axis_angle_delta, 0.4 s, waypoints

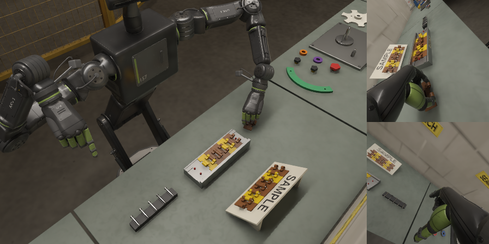R 296 -403 402, 0 0 -100, 100 0 0, 72, tips 15 -12 123, 15 106 124, 6 44 75, -10 40 66, -21 39 60. L 385 273 24, 1 0 -100, -33 94 0, 21, tips 15 -21 124, 16 -71 125, 7 -44 69, -9 -40 61, -21 -39 55. Base. Camera 872 -555 1066, -49 45 -75, 70 72 -3

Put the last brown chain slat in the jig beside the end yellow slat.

right position: -0.1 0.0 0.0; rotation: 0.74 -0.66 -0.16 0.1; gripper: 7.2; thumb: 0.0 0.0 0.0; index: 0.0 0.0 0.0; middle: 0.0 0.0 0.0; ring: 0.0 0.0 0.0; little: 0.0 0.0 0.0
left position: 0.2 -2.0 5.5; rotation: 0.00 0.01 -1.00 6.6; gripper: 0.7; thumb: 0.1 -1.5 -0.3; index: 0.1 1.4 -0.3; middle: 0.0 0.0 -0.4; ring: 0.0 -0.1 -0.4; little: 0.0 -0.1 -0.2
base: 0.0 0.0 0.0
